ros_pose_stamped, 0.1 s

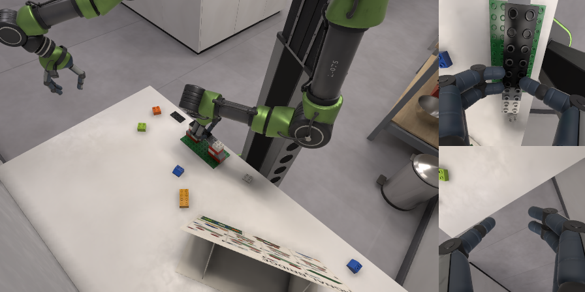R 646 -227 963, -1 0 -100, 100 1 -1, 46, tips 0 -33 146, 12 31 146, -12 31 146. L 217 5 849, -1 -1 -100, -90 -44 1, 18, tips 0 18 127, 12 -17 130, -12 -17 130. Base. Camera 464 594 1629, -28 -53 -80, -94 34 11
right_pose: {position: {x: 0.6461, y: -0.2272, z: 0.9628}, orientation: {x: -0.704, y: -0.710, z: 0.005, w: 0.003}}
right_gripper: {position: 0.0464}
right_thumb: {thumb_x: 0.0000, thumb_y: -0.0326, thumb_z: 0.1456}
right_index: {index_x: 0.0115, index_y: 0.0309, index_z: 0.1465}
right_middle: {middle_x: -0.0115, middle_y: 0.0309, middle_z: 0.1465}
left_pose: {position: {x: 0.2168, y: 0.0046, z: 0.8486}, orientation: {x: 0.849, y: -0.528, z: -0.002, w: 0.004}}
left_gripper: {position: 0.0176}
left_thumb: {thumb_x: 0.0000, thumb_y: 0.0179, thumb_z: 0.1274}
left_index: {index_x: 0.0115, index_y: -0.0169, index_z: 0.1299}
left_middle: {middle_x: -0.0115, middle_y: -0.0168, middle_z: 0.1298}
base: {forward: 0.0000, left: 0.0000, turn_left: 0.000}

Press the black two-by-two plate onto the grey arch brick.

right_pose: {position: {x: 0.6459, y: -0.2271, z: 0.9630}, orientation: {x: -0.704, y: -0.710, z: 0.005, w: 0.003}}
right_thumb: {thumb_x: 0.0000, thumb_y: -0.0325, thumb_z: 0.1449}
right_index: {index_x: 0.0115, index_y: 0.0304, index_z: 0.1462}
right_middle: {middle_x: -0.0115, middle_y: 0.0304, middle_z: 0.1462}
left_pose: {position: {x: 0.2161, y: 0.0036, z: 0.8552}, orientation: {x: 0.849, y: -0.528, z: -0.002, w: 0.003}}
left_gripper: {position: 0.0313}
left_thumb: {thumb_x: 0.0000, thumb_y: 0.0259, thumb_z: 0.1274}
left_index: {index_x: 0.0115, index_y: -0.0258, index_z: 0.1299}
left_middle: {middle_x: -0.0115, middle_y: -0.0258, middle_z: 0.1298}
